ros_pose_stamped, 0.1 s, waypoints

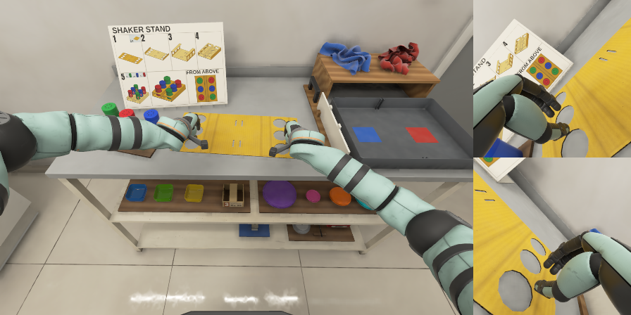R 661 -171 861, 37 -3 -93, 92 -7 37, 20, tips 13 23 104, 18 55 105, 3 56 105. L 676 135 877, 35 -3 -94, -93 8 -35, 19, tips 12 -23 105, 18 -55 105, 3 -55 105. Base. Head 0 42. Camera 142 0 1368, 65 0 -76, 0 -100 0
right_pose: {position: {x: 0.6614, y: -0.1712, z: 0.8608}, orientation: {x: 0.719, y: 0.668, z: 0.127, w: 0.142}}
right_gripper: {position: 0.0196}
right_thumb: {thumb_x: 0.0130, thumb_y: 0.0234, thumb_z: 0.1043}
right_index: {index_x: 0.0176, index_y: 0.0554, index_z: 0.1050}
right_middle: {middle_x: 0.0035, middle_y: 0.0558, middle_z: 0.1051}
left_pose: {position: {x: 0.6764, y: 0.1348, z: 0.8774}, orientation: {x: -0.665, y: 0.725, z: -0.132, w: 0.119}}
left_gripper: {position: 0.0194}
left_thumb: {thumb_x: 0.0123, thumb_y: -0.0232, thumb_z: 0.1048}
left_index: {index_x: 0.0178, index_y: -0.0552, index_z: 0.1051}
left_middle: {middle_x: 0.0035, middle_y: -0.0552, middle_z: 0.1051}
base: {forward: 0.0000, left: 0.0000, turn_left: 0.000}
head: {pan: -0.001, tilt: 0.733}

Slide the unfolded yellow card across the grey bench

right_pose: {position: {x: 0.6610, y: -0.1714, z: 0.8589}, orientation: {x: 0.723, y: 0.665, z: 0.130, w: 0.139}}
right_gripper: {position: 0.0197}
right_thumb: {thumb_x: 0.0123, thumb_y: 0.0233, thumb_z: 0.1038}
right_index: {index_x: 0.0176, index_y: 0.0556, index_z: 0.1050}
right_middle: {middle_x: 0.0035, middle_y: 0.0560, middle_z: 0.1051}
left_pose: {position: {x: 0.6852, y: 0.1392, z: 0.8601}, orientation: {x: -0.666, y: 0.722, z: -0.138, w: 0.128}}
left_gripper: {position: 0.0196}
left_thumb: {thumb_x: 0.0123, thumb_y: -0.0228, thumb_z: 0.1049}
left_index: {index_x: 0.0177, index_y: -0.0553, index_z: 0.1051}
left_middle: {middle_x: 0.0035, middle_y: -0.0554, middle_z: 0.1052}
base: {forward: -0.0002, left: 0.0002, turn_left: 0.000}
head: {pan: -0.011, tilt: 0.726}
